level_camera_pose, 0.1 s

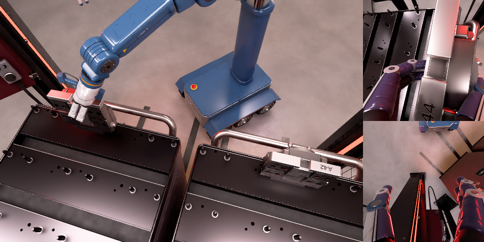R -456 628 918, 0 100 0, 48 0 -88, 126, tips 0 -75 146, 12 74 147, -12 74 147. L -352 650 364, -53 82 -22, 9 31 95, 62, tips 0 80 136, 12 2 133, -12 0 131. Camera 815, -6 89 45, 100 6 0
R386657479500600500548500412126t500500500i500500500m500500500 L412663341447582478509531595062t500500500i500500500m500500500

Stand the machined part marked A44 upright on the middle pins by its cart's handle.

R386657480 L412660341444580479509531594047t500395479i500489387m500489388
